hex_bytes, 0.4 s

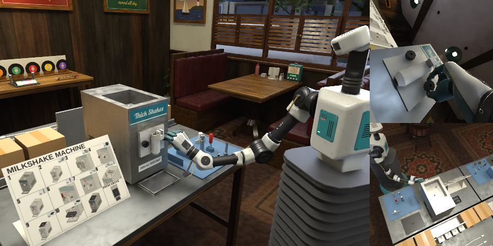R -80 543 1190, -75 0 66, -33 -87 -37, 11, tips 8 28 125, 23 64 126, 7 45 70, -10 42 62, -22 41 56. Base. Camera 759, 1 36 93, 100 -3 0

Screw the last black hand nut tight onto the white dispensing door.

800800800800800800FFF7FD78A80A7D0882822800800800800800800800800800800800800
